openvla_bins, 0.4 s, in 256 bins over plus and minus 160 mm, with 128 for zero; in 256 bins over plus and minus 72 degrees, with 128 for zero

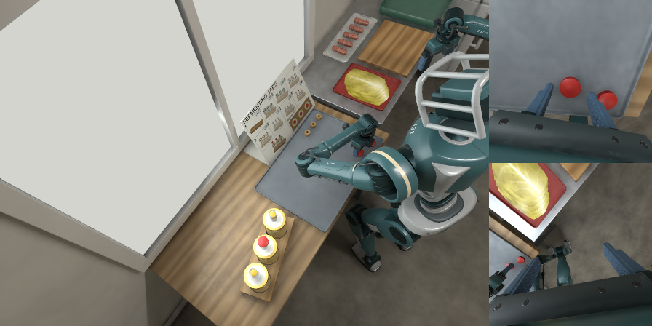R 792 -424 1371, 16 47 87, 93 -37 3, 110. L 531 -63 1507, 16 48 86, 70 -68 24, 60. Base. Camera 1400, -16 -47 -87

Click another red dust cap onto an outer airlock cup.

128 128 128 128 128 128 255 130 134 139 128 128 129 70 128 128 128
